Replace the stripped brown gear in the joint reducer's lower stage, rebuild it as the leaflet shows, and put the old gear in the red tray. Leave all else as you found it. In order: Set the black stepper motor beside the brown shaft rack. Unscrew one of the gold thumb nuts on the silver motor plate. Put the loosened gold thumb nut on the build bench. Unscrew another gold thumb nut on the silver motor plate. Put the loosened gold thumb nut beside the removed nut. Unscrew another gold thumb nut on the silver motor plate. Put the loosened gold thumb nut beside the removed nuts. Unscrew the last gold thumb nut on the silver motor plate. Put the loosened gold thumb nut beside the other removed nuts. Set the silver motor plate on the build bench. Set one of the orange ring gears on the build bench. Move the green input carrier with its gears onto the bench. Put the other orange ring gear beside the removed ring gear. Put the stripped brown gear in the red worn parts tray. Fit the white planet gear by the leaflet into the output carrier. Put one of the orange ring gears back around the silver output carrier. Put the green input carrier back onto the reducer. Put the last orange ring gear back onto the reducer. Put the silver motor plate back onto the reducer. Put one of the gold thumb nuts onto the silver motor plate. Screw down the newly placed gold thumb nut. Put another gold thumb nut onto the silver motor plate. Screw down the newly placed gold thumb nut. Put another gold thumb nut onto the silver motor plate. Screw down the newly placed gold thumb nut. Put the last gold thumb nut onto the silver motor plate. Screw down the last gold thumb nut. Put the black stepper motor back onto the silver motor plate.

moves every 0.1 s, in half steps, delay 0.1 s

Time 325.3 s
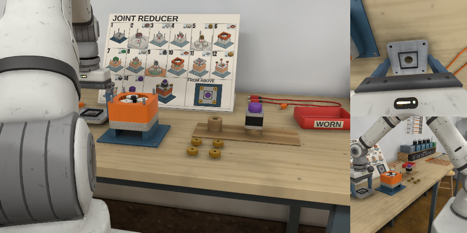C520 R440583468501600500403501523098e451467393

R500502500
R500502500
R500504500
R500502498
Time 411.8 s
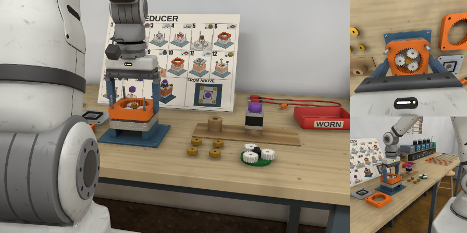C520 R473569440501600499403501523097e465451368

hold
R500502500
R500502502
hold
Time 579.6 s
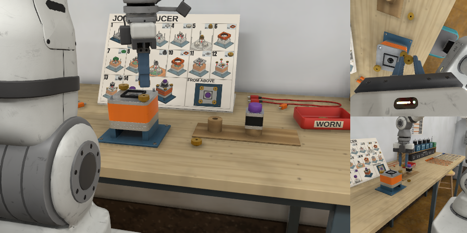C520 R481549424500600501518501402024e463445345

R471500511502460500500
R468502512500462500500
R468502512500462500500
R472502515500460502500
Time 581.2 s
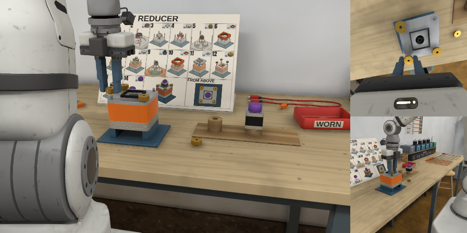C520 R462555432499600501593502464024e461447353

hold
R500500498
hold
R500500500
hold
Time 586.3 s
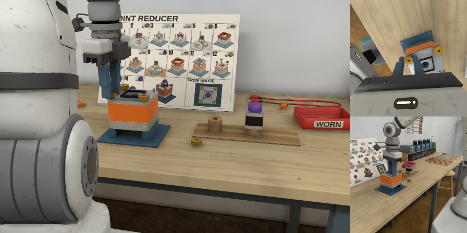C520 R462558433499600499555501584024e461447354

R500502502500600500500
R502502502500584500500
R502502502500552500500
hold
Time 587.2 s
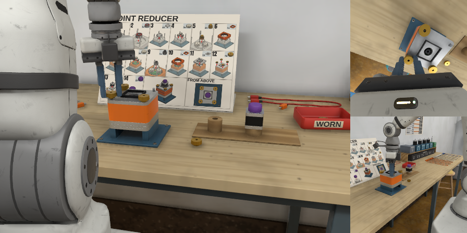C520 R462558432499600500596501529024e461447354

hold
R500500500500500500514
R500500500500500500508
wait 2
R500500500500488500500
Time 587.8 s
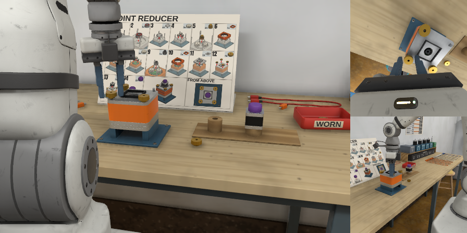C520 R462558433499600500596501529032e461447354

R502500500500458500500
R502502500500426500500
R500500500502404500500
R498500500502394500500
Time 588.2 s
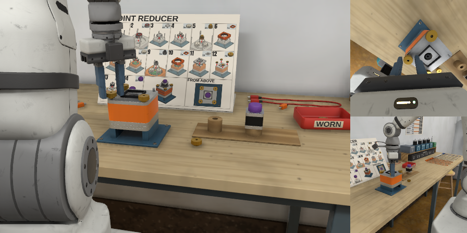C520 R462558433499600499579501561032e461447355

R498500502500392500500
R500500500500390500500
R500500500500390500500
R500498500500390500500
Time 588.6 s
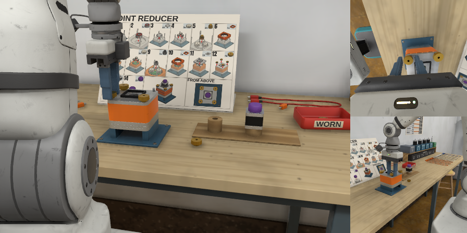C520 R462558433499600499515501599032e461447354

R500498500500390500500
R500500500500390500500
R500500498500390500500
R500500500500390500500
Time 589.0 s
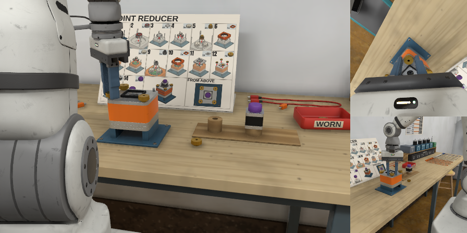C520 R462558433500600499441501581032e461447354

R500500500500390500500
R500498500500390500500
R500498500500390500500
R500498500500390500500
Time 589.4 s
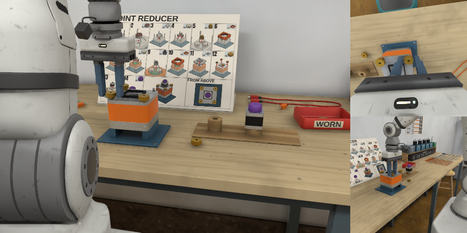C520 R461558433500600500401500516032e461447354

R500500500500390498500
R500500500500390498500
R500500498500390500500
R500500498500390500500
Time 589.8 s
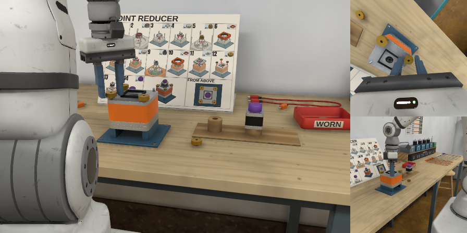C520 R461558433501600500418501442032e461447355

R500500500500390500500
R498500500500390500500
R500500500500390500500
R500500500500390500500
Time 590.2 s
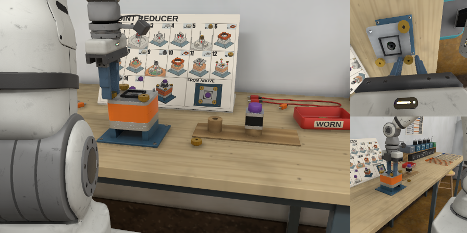C520 R461558432500600501482501402032e461447355

R500498500500390500500
R500498500500390500500
R500498500500390500500
R500500500500394500500
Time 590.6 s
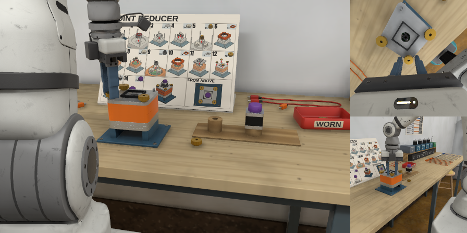C520 R462557432500600501556501417032e461447354

R500500500500404500500
R500500500500426500500
R500500500500460500500
R500500500500486500500
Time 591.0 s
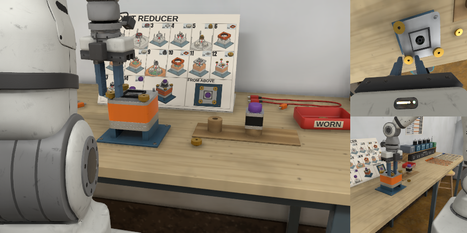C520 R462557432499600500593501464032e461447354

hold
hold
R500500500500500500495
hold
hold
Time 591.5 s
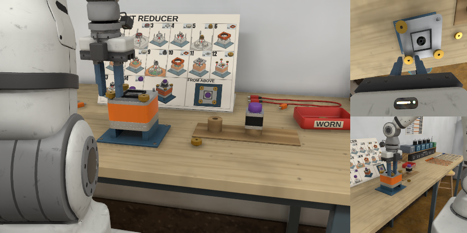C520 R462557432499600500594501467032e461447354

R500500500500500500495
hold
R500500500500502500495
hold
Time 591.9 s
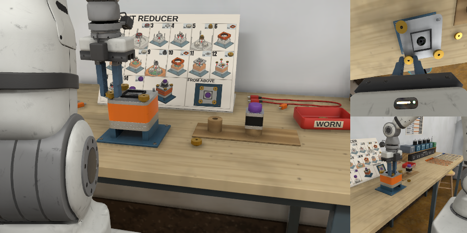C520 R462557432499600500594501467024e461447354

hold
hold
hold
R500500500500532500500
R500500500500566500500
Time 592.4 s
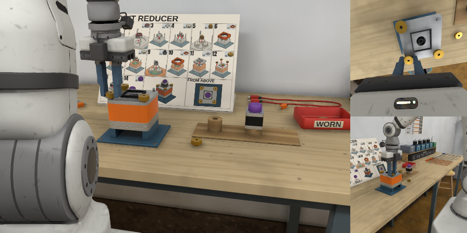C520 R462557432499600500594501465023e461447354

R500500500500592500500
R500500500500602500500
R500500500500608500500
R500500500500610500500
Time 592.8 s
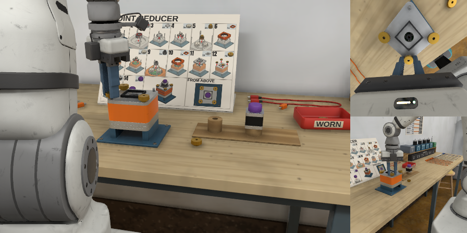C520 R461558432500600501553501415023e461447355

R500500500500610500500
R500500500500610500500
R502500500500610500500
R502500498500610500500
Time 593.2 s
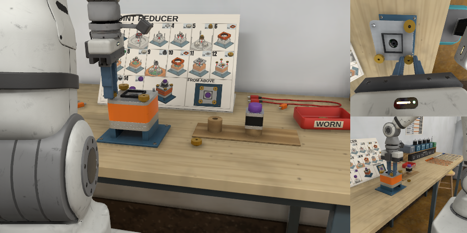C520 R461558432500600501478501402023e461447355

R502500498500610500500
R502500498500610500500
R502500498500610500500
R500500498498610500500
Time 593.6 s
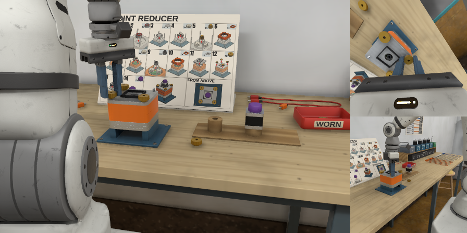C520 R461558433501600501416501446023e461447354

R500500498498610500500
R500500498500610500500
R500500498500610500500
R500500498500610500500
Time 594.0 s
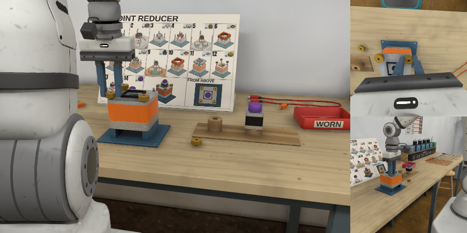C520 R461558433501600500402501520023e461447354

R500500500498610500500
R500500500500610500500
R500500500500612500500
R502500498500612500500
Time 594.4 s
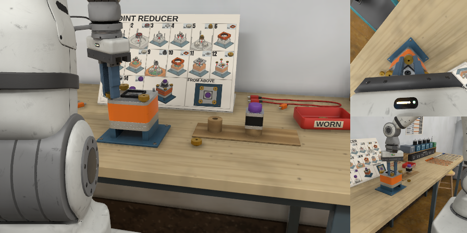C520 R462558433500600499445501583023e461447354

R502500498500610500500
R502502500500610500500
R502502500500610500500
R500500500500610500500
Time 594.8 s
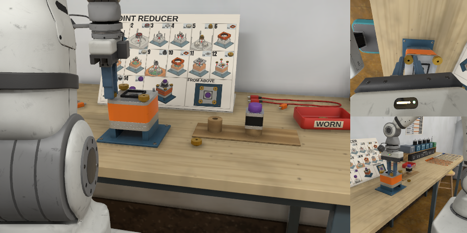C520 R462558433499600499519501598023e461447354

R500502500500610500500
R502502500500608500500
R502502500500600500500
R502502500500584500500
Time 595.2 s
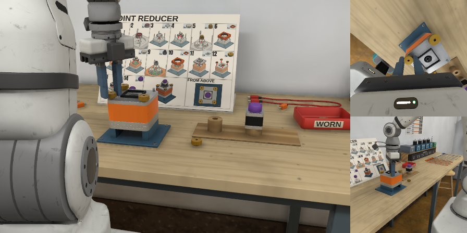C520 R462558433499600500582501557023e461447354

R502500500500552500500
hold
hold
hold
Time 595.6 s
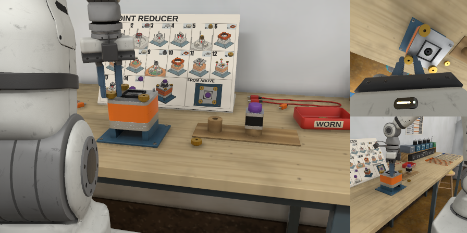C520 R462558433499600500596501529023e461447354

R502500500500500500515
R502500500500500500509
hold
hold
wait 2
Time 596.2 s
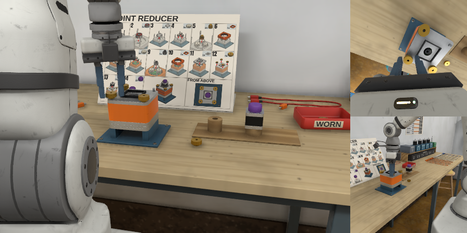C520 R462558433499600500596501529032e461447354

R500500500500482500500
R498500500500450500500
R498502500500420500500
R500500500500402500500
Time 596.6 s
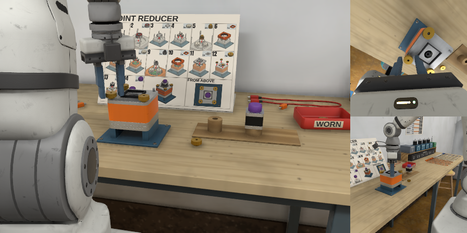C520 R462558433499600500587501549032e461447354

R500500502500394500500
R500500502500390500500
R500500500500390500500
R500500500500390500500
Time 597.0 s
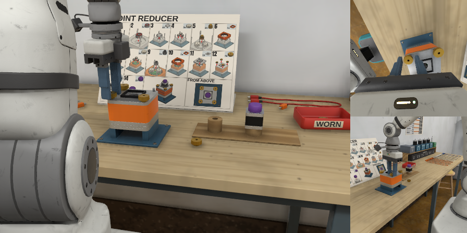C520 R462558433500600499521501598032e461447354

R500500500500390500500
R500500500500390500500
R500500500500390500500
R500498500500390500500
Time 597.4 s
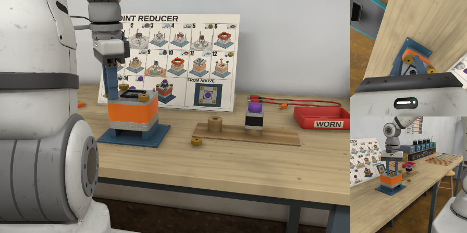C520 R462558433500600499454501589032e461447355

R500498500500390500500
R500498500500390500500
R500500498500390500500
R500500500500390500500
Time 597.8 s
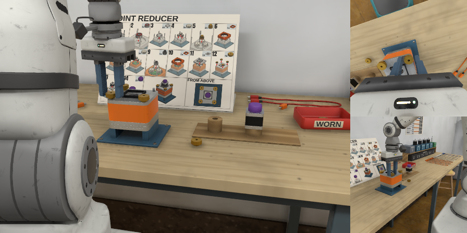C520 R461558433501600500405501531032e461447355

R500500500500390500500
R500498500500390500500
R500498500500390500500
R500500500500390500500
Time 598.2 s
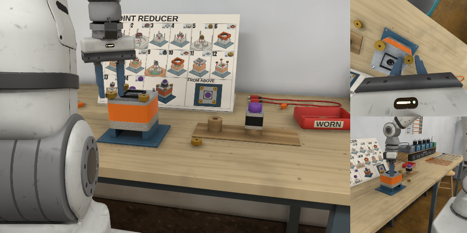C520 R461558433501600500410501456032e461447355

R500500500500390498500
R500500498500390498500
R498498498500390500500
R500500500500390500500
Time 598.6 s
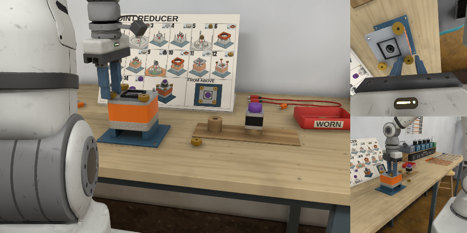C520 R461558432501600501467501406032e461447355

R500500502500390500500
R500500500500390500500
R500500500500390500500
R502498498500390500500
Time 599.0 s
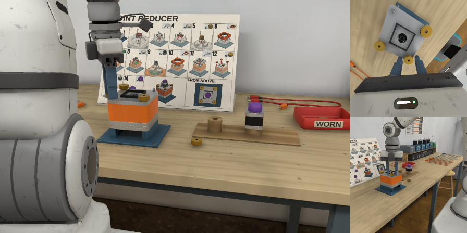C520 R462558432500600501543501410032e461447355

R500498500500396500500
R500500500500406500500
R500502500500432500500
R500500500500466500500
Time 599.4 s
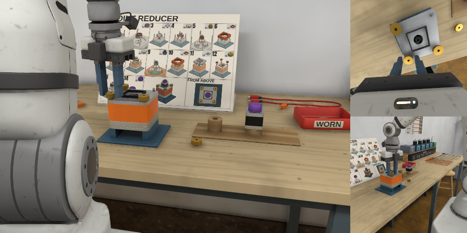C520 R462558432500600501591501459032e461447354

hold
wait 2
R500500500500500500495
hold
hold
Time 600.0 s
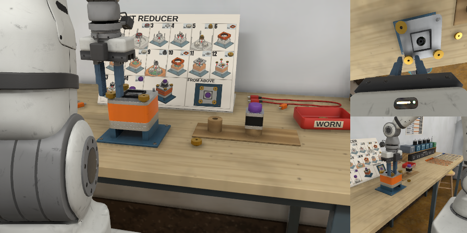C520 R462557432499600501594501466032e461447354

R500500500500500500495
hold
R500500498500500500495
hold
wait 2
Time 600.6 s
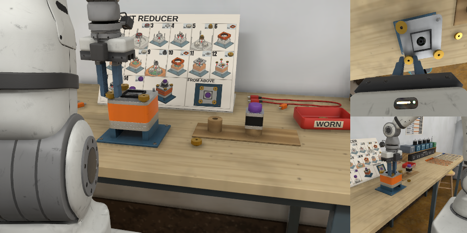C520 R462558432499600501594501467023e461447354

hold
R500500498500532500500
R500500498500566500500
R500500498500592500500
R500500498500604500500
